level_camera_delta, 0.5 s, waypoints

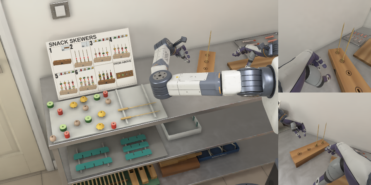R 496 1108 1365, -48 88 -3, -30 -14 94, 96, tips 15 -12 123, 21 106 124, 4 106 125, -13 107 122, -28 104 102. L 247 1161 1466, 60 80 -6, -13 2 -99, 11, tips 15 -29 124, 15 -66 125, 6 -44 74, -10 -40 66, -21 -39 59. Base. Camera 1261, -1 69 72, 100 1 0

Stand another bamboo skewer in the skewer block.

R500500500 L394478382501481566500t500500500i499499500m500500500r500500500l500500500 B500500500
